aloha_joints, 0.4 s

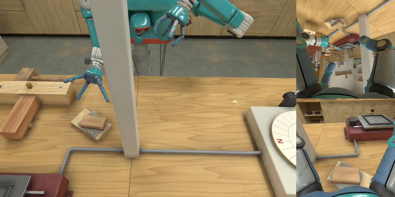R joints 24 -7 -8 110 -27 -58 153, 599 -187 1059, 97 -9 -21, -21 -69 -69, 126, tips 0 -98 106, 97 0 107, 0 98 107, -98 0 106. L joints 71 55 -26 124 -96 88 165, 432 131 1223, 46 -50 -73, 19 86 -47, 72, tips 0 43 123, 96 0 108, 0 -42 123, -92 0 112. Torso joints 487. Camera 1118 84 1642, -65 -2 -76, -3 100 0
[1.235, 0.966, -0.453, 2.159, -1.670, 1.533, 2.886, 0.57, 0.000, 0.043, 0.123, 0.096, 0.000, 0.108, 0.000, -0.042, 0.123, -0.092, 0.000, 0.112, 0.417, -0.117, -0.147, 1.927, -0.464, -1.018, 2.669, 1.00, 0.000, -0.098, 0.106, 0.097, 0.000, 0.107, 0.000, 0.098, 0.107, -0.098, 0.000, 0.106, 0.487]

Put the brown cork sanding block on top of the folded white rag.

[1.234, 0.966, -0.454, 2.159, -1.671, 1.532, 2.886, 0.57, 0.000, 0.043, 0.123, 0.096, 0.000, 0.108, 0.000, -0.043, 0.123, -0.096, 0.000, 0.109, 0.469, -0.125, -0.134, 1.981, -0.449, -1.113, 2.625, 1.00, 0.000, -0.098, 0.106, 0.098, 0.000, 0.106, 0.000, 0.098, 0.106, -0.099, 0.000, 0.106, 0.487]
